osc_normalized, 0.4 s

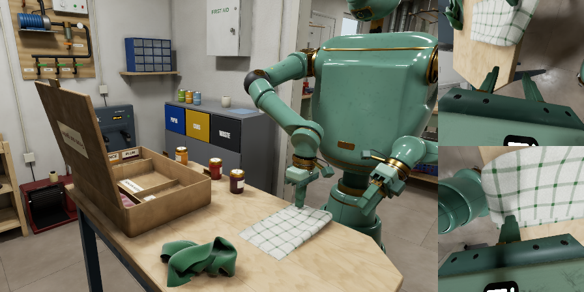R 427 0 23, 0 -1 -100, 100 0 0, 0. L 363 159 51, 64 -24 -73, -75 0 -66, 50. Base. Camera 1127 390 438, -65 -70 -30, -73 68 1

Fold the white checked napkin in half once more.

[-0.007, 0.018, -0.054, 0.000, 0.000, 0.000, 1.00, 0.000, 0.000, 0.000, 0.000, 0.000, 0.000, 0.10, 0.000, 0.000, 0.000]
